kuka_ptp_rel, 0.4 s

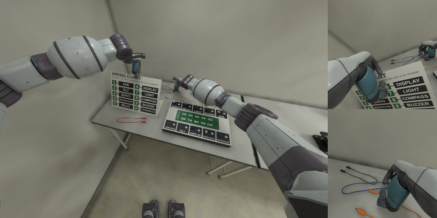R joints 68 26 -69 64 37 -42 74, 919 -97 68, 14 42 -90, 95 -31 0, 9, tips 24 37 134, 26 79 136, 9 54 93. L joints 93 46 -84 100 53 -70 59, 782 175 309, 0 0 -100, -100 0 0, 9, tips 24 -37 133, 26 -80 135, 8 -54 93. Torso joints 547. Base. Head 0 51. Camera 133 0 740, 63 0 -78, 0 -100 0

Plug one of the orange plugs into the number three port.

R: PTP_REL {A1 2.17, A2 -2.88, A3 -2.23, A4 -7.81, A5 11.21, A6 5.36, A7 -13.41}
L: PTP_REL {A1 0.05, A2 0.03, A3 0.00, A4 0.29, A5 -0.10, A6 -0.18, A7 0.20}
L: GRIP(9.8)
